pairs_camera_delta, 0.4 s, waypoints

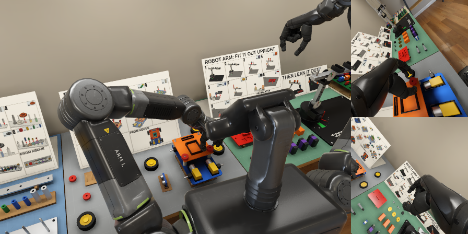R 385 -225 813, -1 77 64, -67 -48 56, 17, tips 15 24 124, 15 69 126, 7 44 74, -10 40 66, -21 40 59. L 127 103 883, -1 77 64, -86 32 -40, 38, tips 15 -20 125, 23 -74 126, 6 -73 125, -10 -40 66, -21 -39 60. Base. Camera 758, 0 -77 -64

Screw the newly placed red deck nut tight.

R: position x=+2 y=+1 z=+0 rotation rx=+0.2 ry=-0.1 rz=+0.0 grip=+1 thumb thumb_x=+0 thumb_y=+0 thumb_z=+1 index index_x=+0 index_y=-1 index_z=+0 middle middle_x=+0 middle_y=+0 middle_z=+0 ring ring_x=+0 ring_y=+0 ring_z=+0 little little_x=+0 little_y=+0 little_z=+1 | L: position x=+1 y=-1 z=-1 rotation rx=+0.8 ry=-21.0 rz=-17.4 grip=+1 thumb thumb_x=+0 thumb_y=+0 thumb_z=+0 index index_x=+1 index_y=-1 index_z=+0 middle middle_x=+0 middle_y=+0 middle_z=+0 little little_x=+0 little_y=+0 little_z=+0 | base forward=+0 left=+0 turn_left=+0.0
